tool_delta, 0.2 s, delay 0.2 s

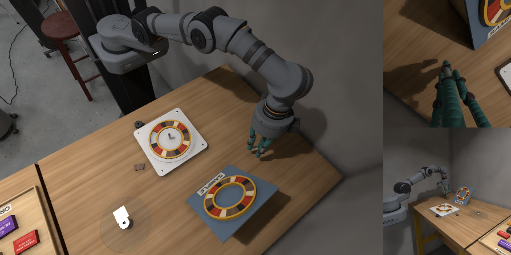R 237 621 241, 4 99 -16, -78 -7 -62, 26. Base. Camera 681, 2 89 46, 100 -2 0

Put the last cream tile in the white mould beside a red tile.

R437561464499500511495 B500500500
